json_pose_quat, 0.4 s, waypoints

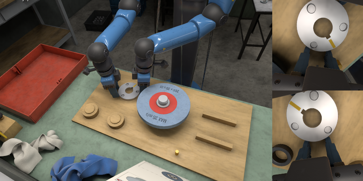R 478 -158 879, -5 10 -99, 89 45 0, 36. L 423 -50 877, 5 -10 -99, -89 -46 0, 36. Base. Camera 912 224 1526, -55 -35 -76, -43 90 -10
{"right": {"position": [0.478, -0.158, 0.879], "rotation": [0.046, -0.523, -0.851, -0.029], "gripper": 0.036}, "left": {"position": [0.423, -0.050, 0.877], "rotation": [0.030, 0.852, -0.521, 0.045], "gripper": 0.036}, "base": [0.000, 0.000, 0.000]}

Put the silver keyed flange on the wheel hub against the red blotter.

{"right": {"position": [0.473, -0.152, 0.886], "rotation": [0.051, -0.521, -0.852, -0.031]}, "left": {"position": [0.426, -0.057, 0.886], "rotation": [0.032, 0.852, -0.521, 0.051]}}
